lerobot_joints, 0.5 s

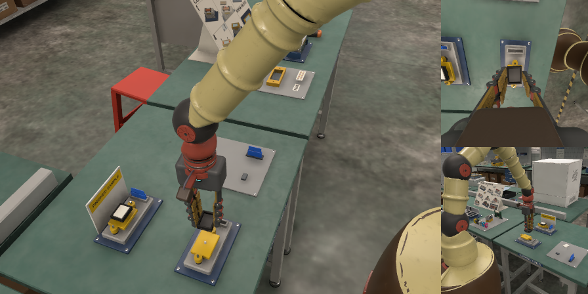R joints -11 16 32 96 0 36 85, 559 100 117, 0 0 -100, -96 -27 0, 35. Torso joints 265. Camera 234 501 792, 42 -61 -67, -84 -54 -4
{"j1.pos": -10.7, "j2.pos": 16.2, "j3.pos": 32.3, "j4.pos": 95.6, "j5.pos": -0.2, "j6.pos": 35.7, "j7.pos": 85.5, "grip.pos": 27, "t1.pos": 264.8}

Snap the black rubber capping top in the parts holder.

{"j1.pos": -13.1, "j2.pos": 18.3, "j3.pos": 33.8, "j4.pos": 94.9, "j5.pos": 0.0, "j6.pos": 32.5, "j7.pos": 92.8, "grip.pos": 19, "t1.pos": 264.8}
